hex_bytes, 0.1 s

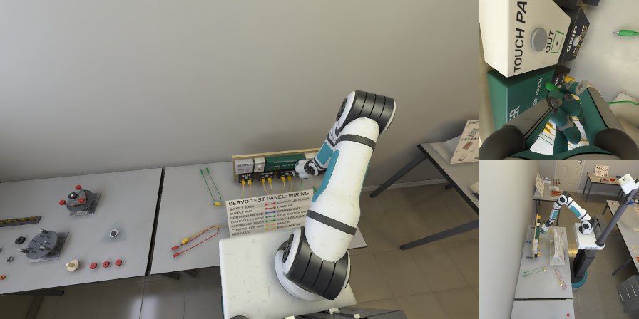R 336 903 595, -5 87 49, -51 40 -77, 19, tips 0 32 87, 10 4 143, -3 -10 124, 2 9 142, 18 6 102. Base. Camera 1875, 0 80 60, 100 0 0

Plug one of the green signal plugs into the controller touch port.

7F6804812800800800DA5800800800800800800800800800800800800800800800800800800
